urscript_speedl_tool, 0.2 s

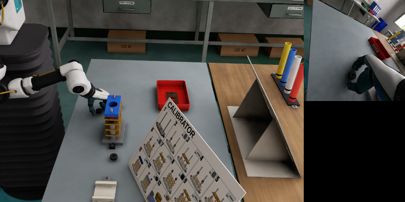R -206 866 1129, -1 100 0, 69 0 72, 43, tips 15 18 124, 23 76 125, 6 76 125, -10 40 66, -22 39 60. Base. Camera 1683, 2 58 81, 100 -3 0

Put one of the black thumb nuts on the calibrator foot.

speedl(in_tool([0.000, 0.000, 0.000, 0.00, 0.00, 0.00]), a=5)
rq_move(144)
set_thumb([0.002, 0.012, 0.000])
set_index([0.000, -0.012, -0.001])
set_middle([0.000, -0.009, 0.001])
set_ring([0.000, 0.000, 0.000])
set_little([0.000, 0.000, 0.000])
set_base([0.000, 0.000, 0.00])
